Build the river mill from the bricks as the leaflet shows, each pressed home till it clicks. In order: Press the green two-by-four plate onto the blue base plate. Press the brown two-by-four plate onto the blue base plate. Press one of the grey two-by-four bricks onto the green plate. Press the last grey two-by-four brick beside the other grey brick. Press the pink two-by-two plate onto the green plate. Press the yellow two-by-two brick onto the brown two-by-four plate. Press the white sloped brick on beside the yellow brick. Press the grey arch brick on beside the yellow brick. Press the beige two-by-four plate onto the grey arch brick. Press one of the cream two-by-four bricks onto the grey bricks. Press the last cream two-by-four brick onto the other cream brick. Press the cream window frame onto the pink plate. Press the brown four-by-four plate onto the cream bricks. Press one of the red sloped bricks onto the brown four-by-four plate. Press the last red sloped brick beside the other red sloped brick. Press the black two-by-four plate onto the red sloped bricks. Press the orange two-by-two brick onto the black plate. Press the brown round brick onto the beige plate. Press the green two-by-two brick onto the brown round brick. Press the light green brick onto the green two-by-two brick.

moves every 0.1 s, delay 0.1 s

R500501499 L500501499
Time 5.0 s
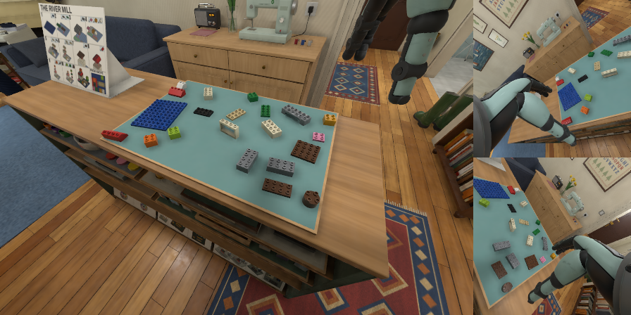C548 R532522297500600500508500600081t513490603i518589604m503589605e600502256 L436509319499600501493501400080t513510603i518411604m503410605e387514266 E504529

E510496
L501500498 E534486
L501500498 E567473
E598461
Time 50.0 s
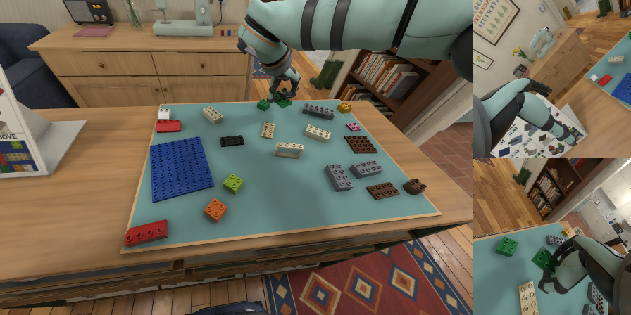C550 R531571356500600500591500541014t514520591i514556592m505536561e565512295 L418507304499600501514501401080t513510603i518411604m503410605e383512242 E491532

R469496480500503500500
R469496480
R469496481500502501500
R469497481500503501500
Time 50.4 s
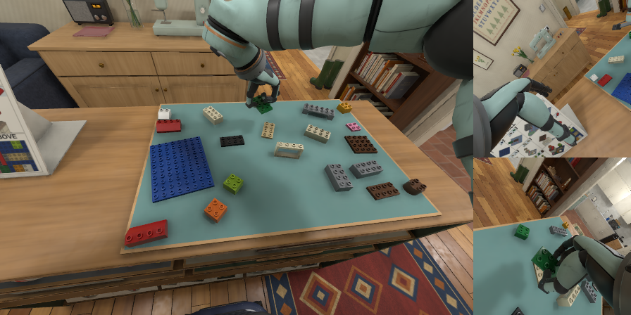C550 R516570348500600500592500538014t514520591i514556592m505536561e555510295 L418507304499600501514501401080t513510603i518411604m503410605e383512242 E491532

R469498481500503500500
R469497481500503500500
R469496482500503500500
R470496482500503501500
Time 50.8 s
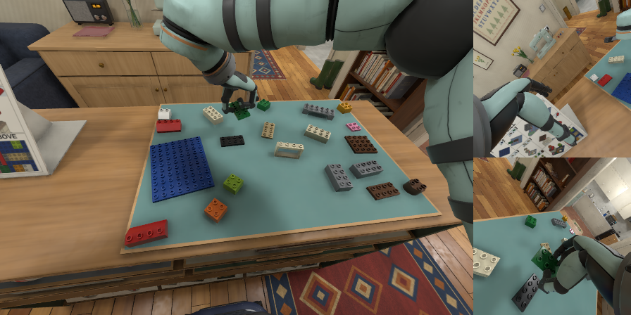C550 R502569340500600500594500533014t514520591i514556592m505536561e544510293 L418507304499600501514501401080t513510603i518411604m503410605e383512242 E491532

R471497482499502501500e474508497
R473499483500502500500
R475503484
R478507486
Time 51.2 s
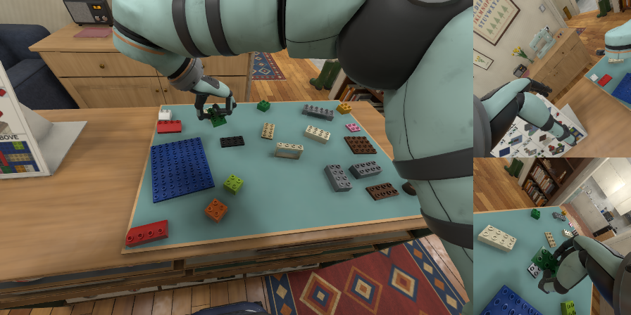C550 R489569333500600500595500530014t514520591i514556592m505536561e533512291 L419508304499600501514501401080t513510603i518411604m503410605e383513242 E491532

R482508488
R486508489
R489506491500500501500
R492503493
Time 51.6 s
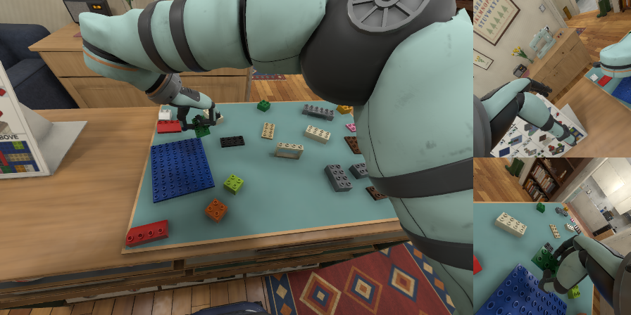C550 R481573328500600500595500530014t514520591i514556592m505536561e525515289 L419508304499600501514501401080t513510603i518411604m503410605e383513242 E491532

R495502494
R498500496
R500499498
hold
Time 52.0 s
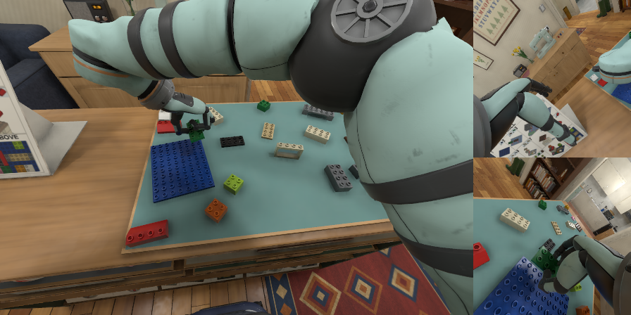C550 R478574327500600500595500530014t514520591i514556592m505536561e523516289 L419508304499600501514501401080t513510603i518411604m503410605e383513242 E491532

R501499499
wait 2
Re499506503
Re502511507
Re502514509
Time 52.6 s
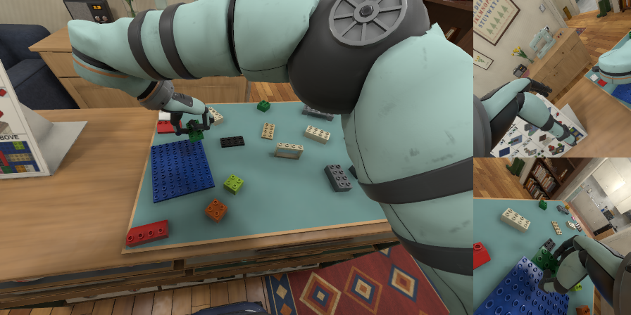C550 R478574327500600500595500530014t514520591i514556592m505536561e523517289 L419508304499600501514501401080t513510603i518411604m503410605e383513242 E491532

Re501515507
Re500511505
Re502515507
hold
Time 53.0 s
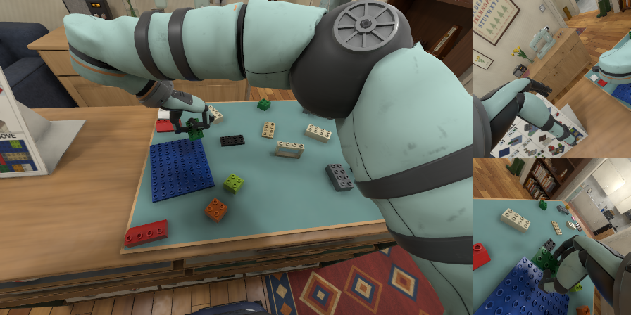C551 R478574326500600500595500530014t514520591i514556592m505536561e525520291 L419507304499600501514501401080t513510603i518411604m503410605e383512242 E491532

hold
hold
hold
hold
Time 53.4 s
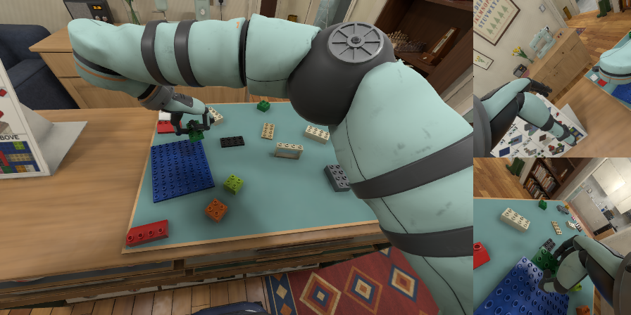C550 R478574327500600500595500530014t514520591i514556592m505536561e525523293 L419508304499600501514501401080t513510603i518411604m503410605e383513242 E491532

B499507501
B498521503
B496535506
B495542507
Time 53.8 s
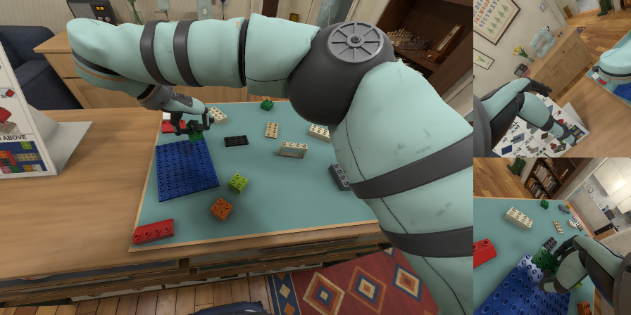C550 R477574327499600500595501530014t514520591i514556592m505536561e525523293 L418507304498600500514501401080t513510603i518411604m503410605e382513242 E491532

B495541507
B497531505
B499515503
hold
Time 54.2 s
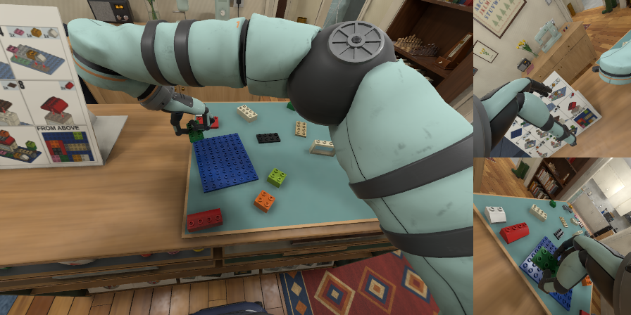C550 R479574327501600500595499530014t514520591i514556592m505536561e529523294 L419509304500600501514501401080t513510603i518411604m503410605e387513243 E492532

hold
hold
hold
hold
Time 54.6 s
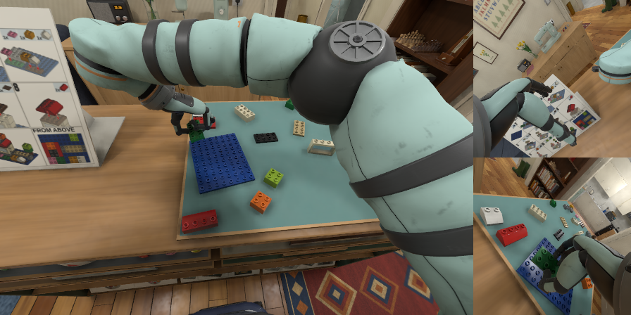C550 R478574327499600500595501530014t514520591i514556592m505536561e525523293 L419508304499600500514501401080t513510603i518411604m503410605e382513242 E491532

hold
hold
hold
hold
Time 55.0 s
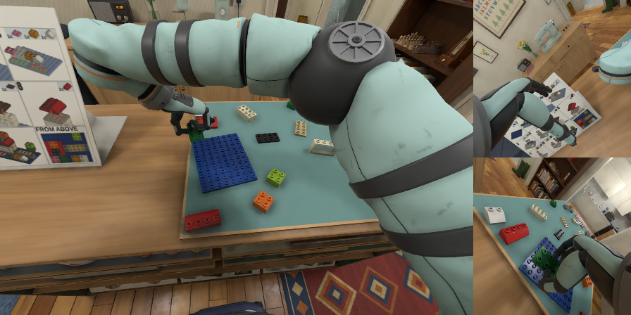C550 R478574327500600500595500530014t514520591i514556592m505536561e525523293 L419508304499600501514501401080t513510603i518411604m503410605e383513242 E491532

R501501498
R502504498501500500500
R503508499e500505502
R503511500502501501500
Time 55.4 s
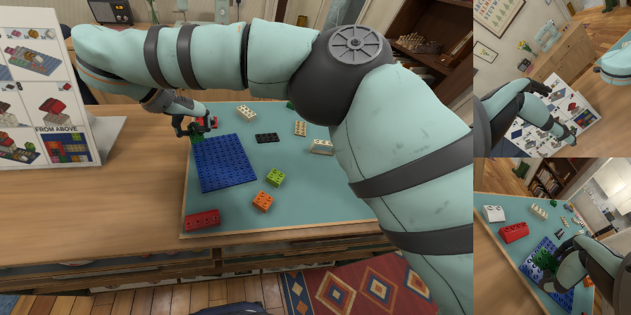C550 R479576327500600501595500530014t514520591i514556592m505536561e526524294 L419508304500600501514501401080t513510603i518411604m503410605e383513242 E491532

R502513499e499507502
R502513499502501501500
R502510498e499504501
R502507498501500501500
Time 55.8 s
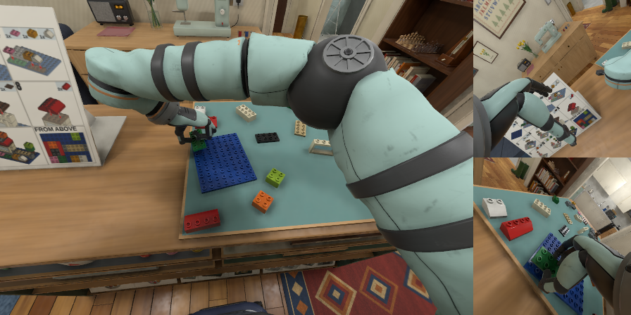C550 R479582327499600503596500529014t514520591i514556592m505536561e527526295 L419508304499600501514501401080t513510603i518411604m503410605e383513242 E491532

R502505499
R502503500e497501499
hold
hold
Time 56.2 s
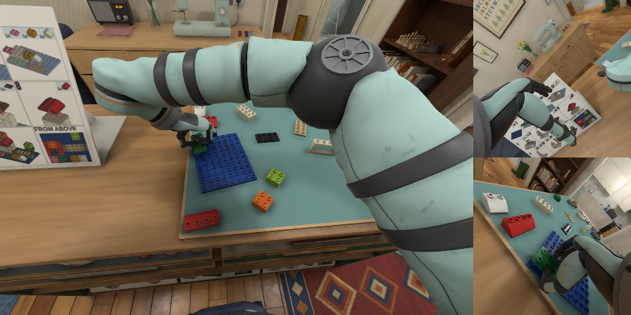C550 R479585327498600504596501529014t514520591i514556592m505536561e527526295 L419508304499600501514501401080t513510603i518411604m503410605e383513242 E491532

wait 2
R501499499
R501500498
R500501498
R500501498
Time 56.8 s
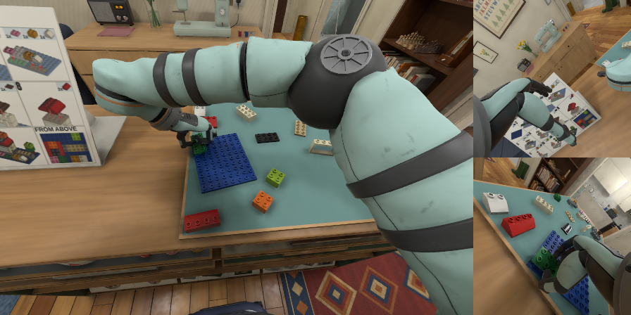C550 R479585327498600504596501529014t514520591i514556592m505536561e526526295 L419508304499600501514501401080t513510603i518411604m503410605e383513242 E491532

R501501498
R501500498
hold
hold
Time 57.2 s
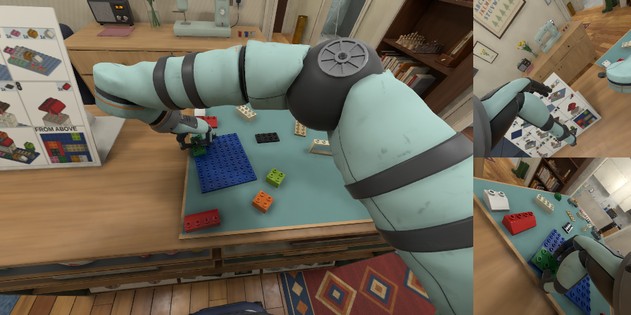C550 R479586326498600504596501529014t514520591i514556592m505536561e526527295 L419508304499600501514501401080t513510603i518411604m503410605e383513242 E491532

hold
R500499498
hold
R500500499
hold
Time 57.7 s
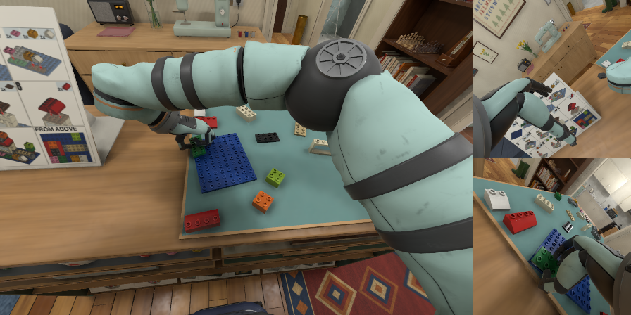C550 R478586326498600504596501529014t514520591i514556592m505536561e526527295 L419508304499600501514501401080t513510603i518411604m503410605e383513242 E491532

hold
R502499499
R502500499
hold
R501499499
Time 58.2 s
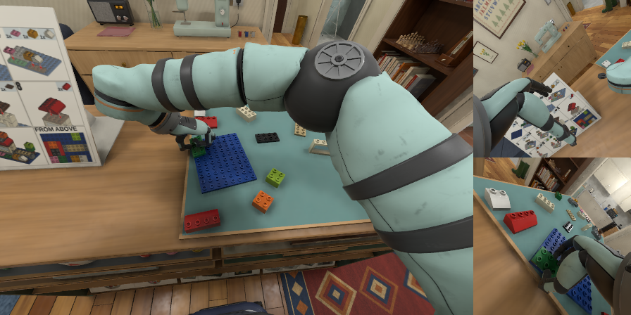C550 R478587326498600504596501529014t514520591i514557592m505536561e526527295 L419508304499600501514501401080t513510603i518411604m503410605e383513242 E491532

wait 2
Ri500499500
R502498499t500497500i500503499m500500501
Rt499494500i499507500
Ri499508499
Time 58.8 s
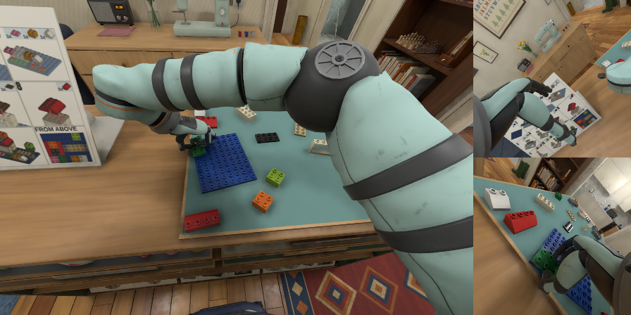C550 R478587326498600504596501529017t514519591i514559592m505536562e526527295 L419508304499600501514501401080t513510603i518411604m503410605e383513242 E491532

Rt499495500
hold
hold
hold
hold
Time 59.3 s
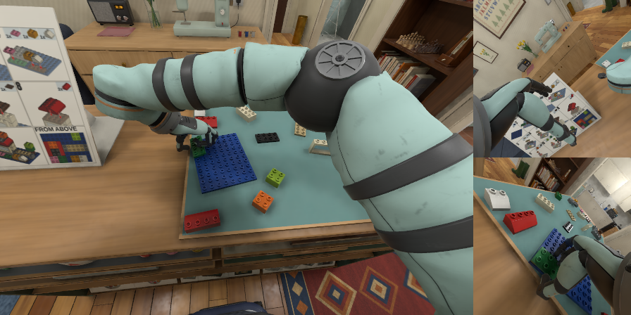C550 R478587326498600504596501529026t513513591i513566591m505536562e526527295 L419508304499600501514501401080t513510603i518411604m503410605e383513242 E491532

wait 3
R501498499
R501497499
R501495499
R501493499
R501493499
R501494499
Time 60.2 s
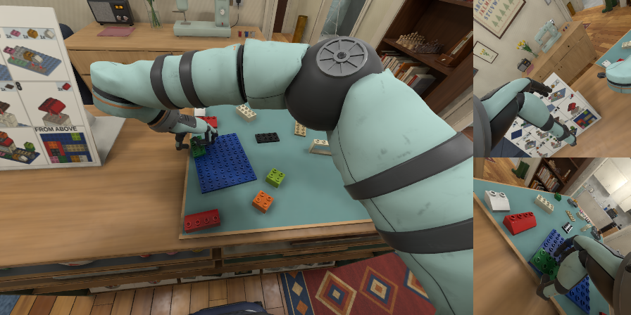C550 R478585326498600504596501529026t513513591i513566591m505536562e526526294 L419508304499600501514501401080t513510603i518411604m503410605e383513242 E491532

R501495499
hold
hold
hold
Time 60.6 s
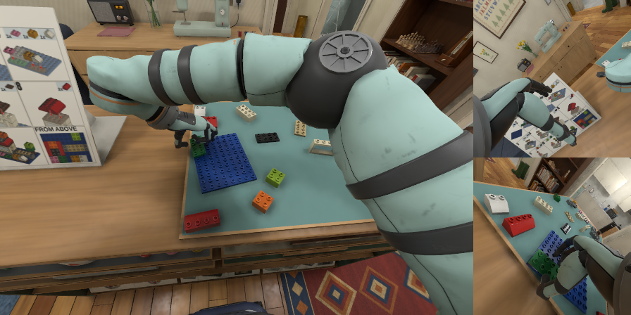C550 R478584326498600504596501529026t513513591i513566591m505536562e526525294 L419508304499600501514501401080t513510603i518411604m503410605e383513242 E491532

R502493500
R502487500498499499500
R502486500
R503487499498499499500
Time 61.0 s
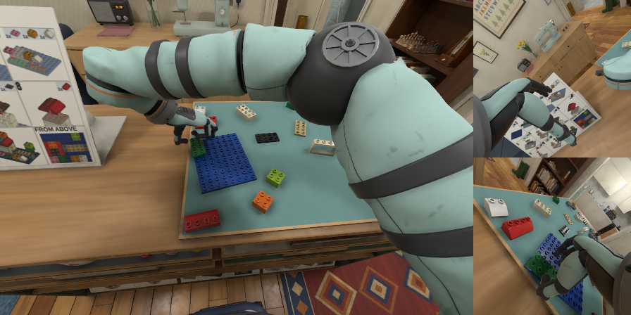C550 R478581327499600502596500530026t513513591i513566591m505536562e525524293 L419508304499600501514501401080t513510603i518411604m503410605e383513242 E491532

R503490500498499499500
R502495500
R501497499
R501498499
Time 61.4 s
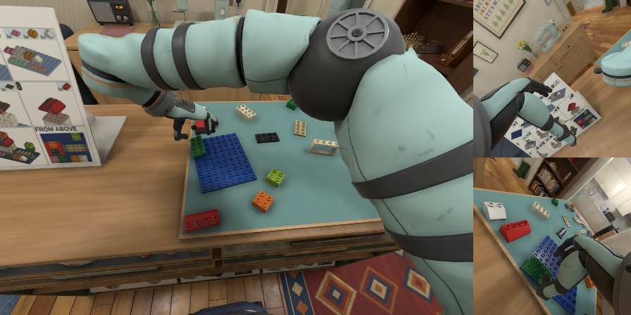C550 R479578327500600500595500530026t513513591i513566591m505536562e525521292 L419508304499600501514501401080t513510603i518411604m503410605e383513242 E491532

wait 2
Rt500500501i500501502m500500501
Rt501497506i500505508m499501510
Rt501489512i502514513m498510528
Rt501481512i502517511m498535540
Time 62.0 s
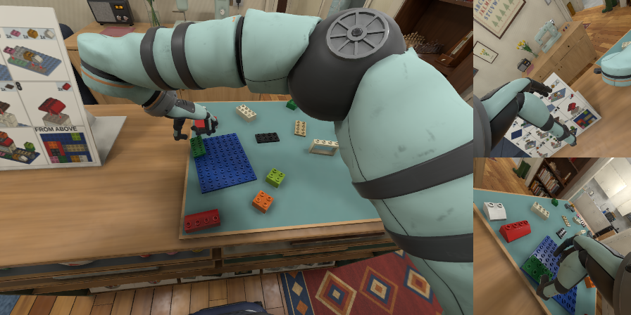C550 R479578327500600500595500530029t513511594i513570596m505536568e525521292 L419508304499600501514501401080t513510603i518411604m503410605e383513242 E491532

Rt499481507i504514506m499546533
Rt500487501i504507501m500540516
Rt499495499i503504499m500523502
Rt499497499m500513499
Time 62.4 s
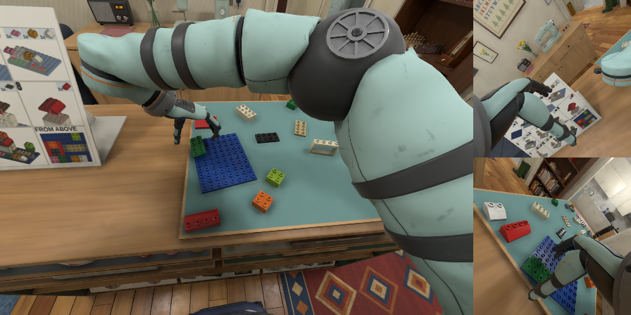C550 R479578327500600500595500530080t514492604i517587605m504580606e525521292 L419508304499600501514501401080t513510603i518411604m503410605e383513242 E491532

hold
hold
Rt500510501i500497500m500494500
Ri500497500m500494501
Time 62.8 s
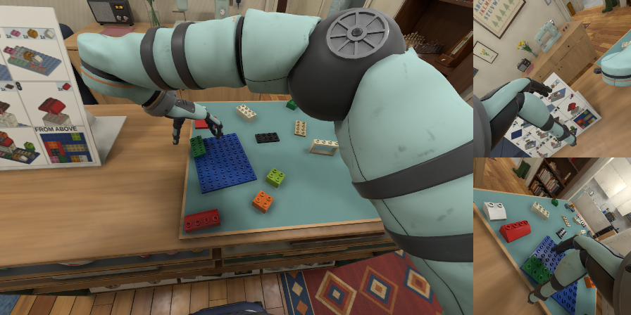C550 R479578327500600500595500530081t512489603i518585605m503589605e525521292 L419508304499600501514501401080t513510603i518411604m503410605e383513242 E491532

Rm500494500
Rt500506500m500494500
Rt500506500i500503498
Rt500507500i500504498m500495500
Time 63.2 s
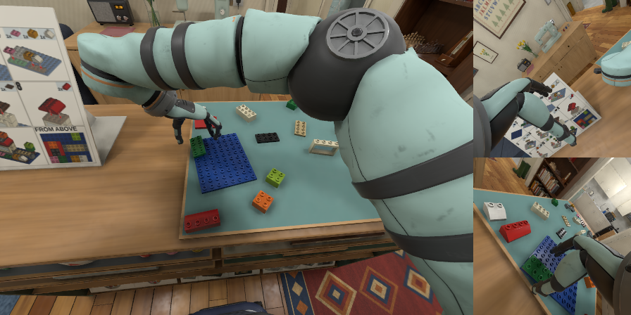C550 R479578327500600500595500530067t513501604i517579607m503581605e525521292 L419508304499600501514501401080t513510603i518411604m503410605e383513242 E491532

Rt500507500i500508498m500495500
Rt500506500m500495500
Rt500505500m500495500
Rt500505500m500495500
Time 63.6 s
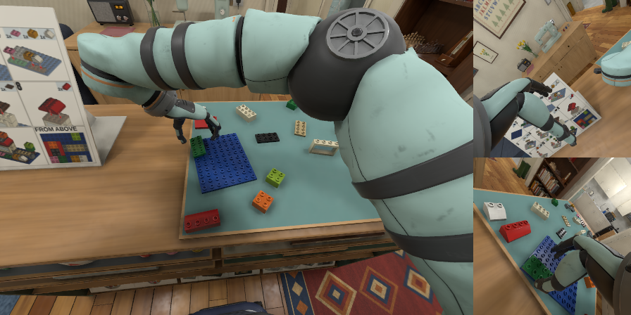C550 R479578327500600500595500530060t513508604i517585606m503575605e525521292 L419508304499600501514501401080t513510603i518411604m503410605e383513242 E491532

Rt500505500m500495500
Rm500495500
Rt500503500m500495500
Rt500503500m500495500
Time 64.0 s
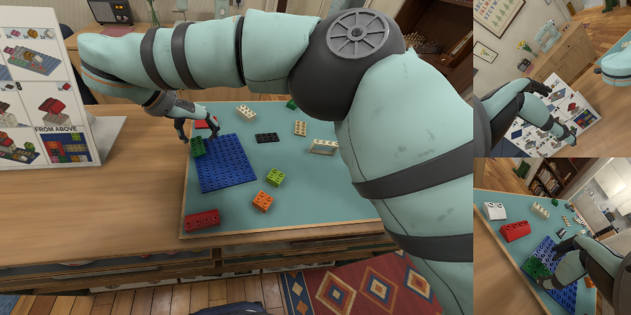C550 R479578327500600500595500530053t513513604i517587605m503569605e525521292 L419508304499600501514501401080t513510603i518411604m503410605e383513242 E491532

Rm500495500
Rt500502500m500495500
Rt500502500m500495500
Rt500502500m500495500
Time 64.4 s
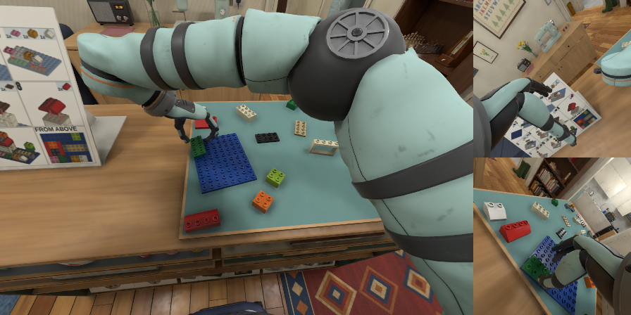C550 R479578327500600500595500530047t513515604i517587605m504563605e525521292 L419508304499600501514501401080t513510603i518411604m503410605e383513242 E491532

Rt500502500m500495500
Rt500502500m500495500
Rt500502500m500495500
Rt500502500m500495500
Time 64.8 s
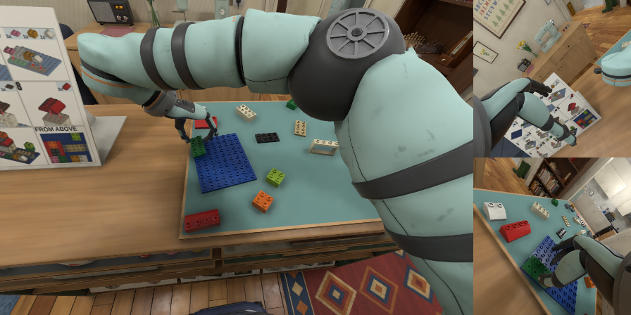C550 R479578327500600500595500530042t513517604i517587605m504558605e525521292 L419508304499600501514501401080t513510603i518411604m503410605e383513242 E491532

Rt500502500m500495500
Rt500502500m500495500
Rt500502500m500495500
Rt500502500m500495500
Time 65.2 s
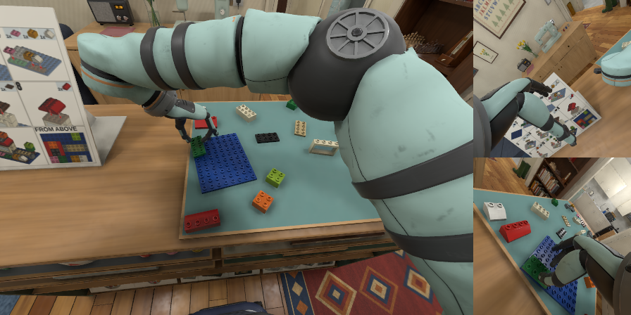C550 R479578327500600500595500530037t513520604i517587605m504552605e525521292 L419508304499600501514501401080t513510603i518411604m503410605e383513242 E491532

Rt500502500m500495500
Rt500503500m500495500
Rm500495500
Rt500503500m500495500
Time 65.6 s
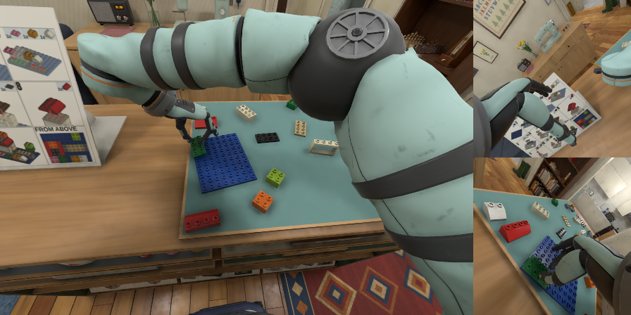C550 R479578327500600500595500530032t513522604i517587605m504546605e525521292 L419508304499600501514501401080t513510603i518411604m503410605e383513242 E491532

Rt500503500
Rt500503500
hold
Rt500502500
Rt500503500
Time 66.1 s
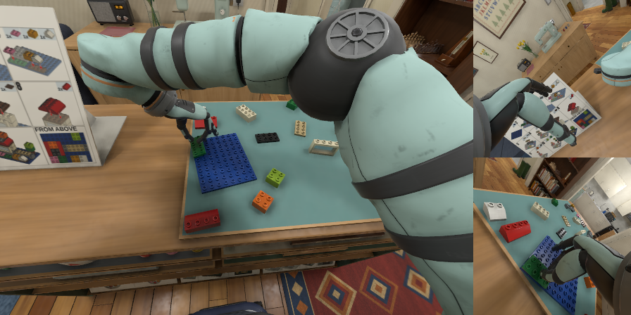C550 R479578327500600500595500530026t513526604i517587605m504542605e525521292 L419508304499600501514501401080t513510603i518411604m503410605e383513242 E491532

hold
Rt500503500
Rt500503500
Rt500503500
Rt499503500
Rt499503500
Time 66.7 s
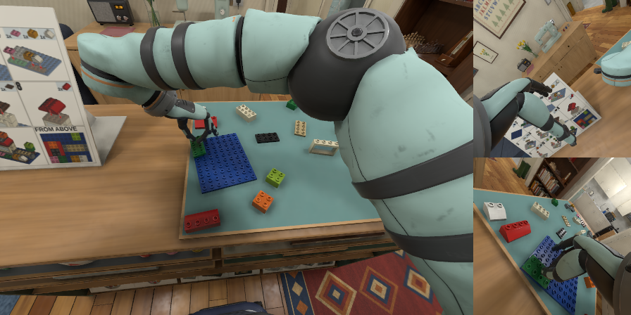C550 R479578327500600500595500530022t513530604i517587605m504542605e525521292 L419508304499600501514501401080t513510603i518411604m503410605e383513242 E491532

Rt500503500
Rt500503500
Rt500503500
Rt500503500
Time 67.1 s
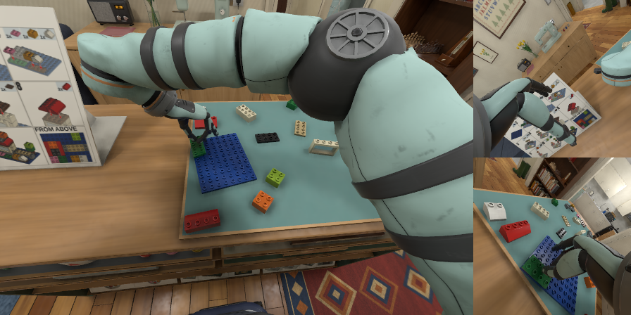C550 R479578327500600500595500530018t513533604i517587605m504542605e525521292 L419508304499600501514501401080t513510603i518411604m503410605e383513242 E491532

Rt500502499i500498500m500499499
Rt501510496i500491502m500496498
Rt500502500i500497500m500499500
Ri500496500m500500501
Rm500501500
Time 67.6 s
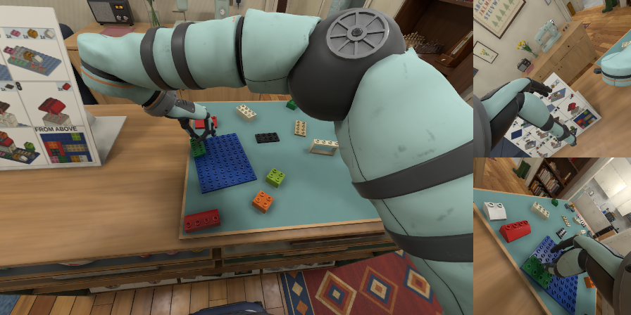C550 R479578327500600500595500530011t514538604i517581606m503541605e525521292 L419508304499600501514501401080t513510603i518411604m503410605e383513242 E491532

Ri500497500
Ri500497500
Ri500497500
Ri500497499
Ri500497500
Ri500496500
Ri500495500
R501501499
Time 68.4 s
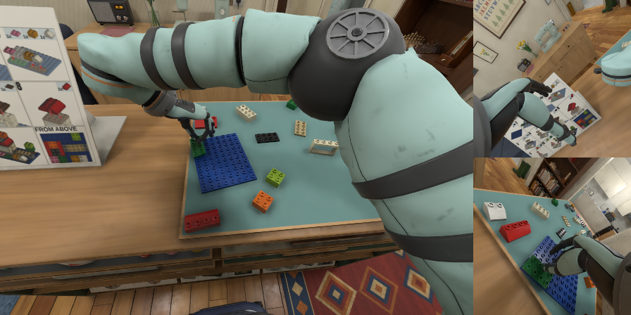C550 R479578327500600500595500530008t513537604i517574606m503542605e525521292 L419508304499600501514501401080t513510603i518411604m503410605e383513242 E491532

R501502499i500496500
R501502499i500495500
R502502498i500495500
R502502498i500495500
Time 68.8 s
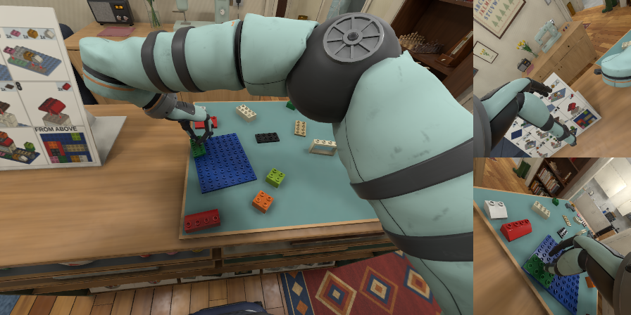C550 R479579327500600500595500530006t513537604i517568605m503542605e525522292 L419508304499600501514501401080t513510603i518411604m503410605e383513242 E491532

Ri500495500
Ri500495500
R501499499i501495500
Ri501495500
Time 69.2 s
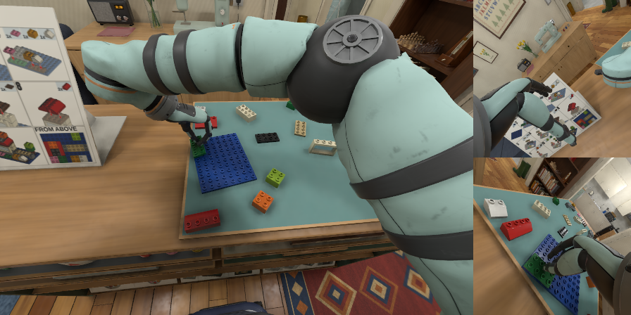C550 R479580327500600500595500530003t513537604i517562605m503542605e525522292 L419508304499600501514501401080t513510603i518411604m503410605e383513242 E491532

Ri500495500
Ri500495500
R501500499i500495500
R501501500i500495500
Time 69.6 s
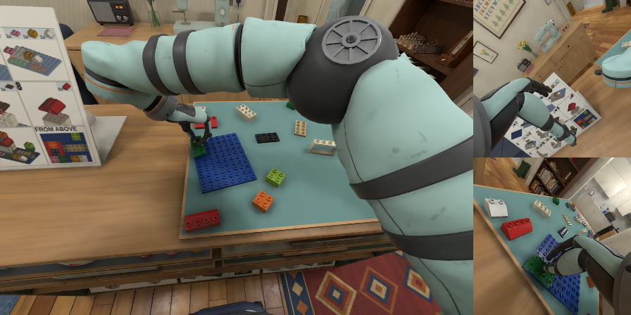C550 R479580327500600500595500530000t513537604i518557605m503542605e525522292 L419508304499600501514501401080t513510603i518411604m503410605e383513242 E491532

R501501500i500495500
R502501499i500495500
R502502499i500494500
Ri500494500
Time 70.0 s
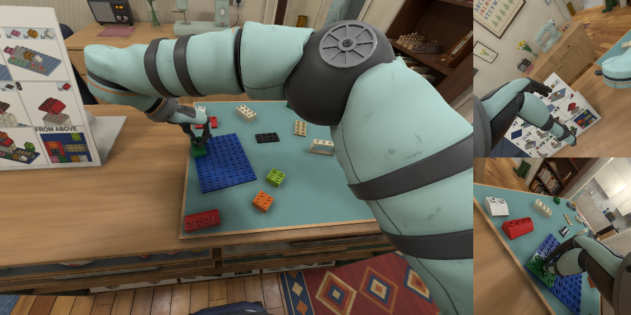C550 R479581327500600500595500530000t514537605i518552606m503542605e525523293 L419508304499600501514501401080t513510603i518411604m503410605e383513242 E491532

Ri500494500
Rt499502499i500496499
Rt501514494i499490495m500496498
Rt502525488i498483492m501492496
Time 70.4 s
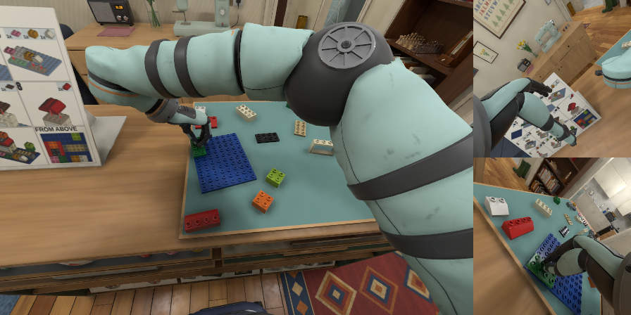C550 R479581327500600500595500530000t513537604i518547606m503542605e525524293 L419508304499600501514501401080t513510603i518411604m503410605e383513242 E491532

Rt503528484i498479489m501491494
Rt503520488i496482491m501493496
R501499498t502509494i498493496
R501499498t503504497m500499500
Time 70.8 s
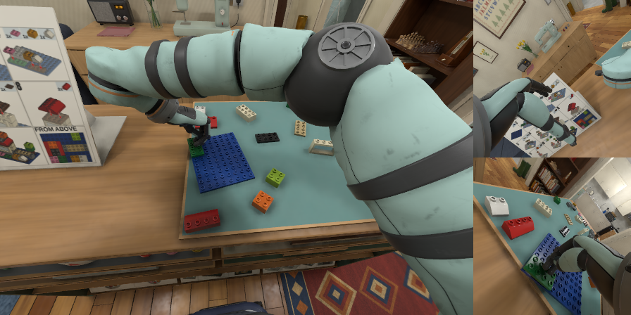C550 R479582327500600500595500530000t513559594i517534600m504533600e525524293 L419508304499600501514501401080t513510603i518411604m503410605e383513242 E491532

R502500499
hold
R501500499i500494497
hold
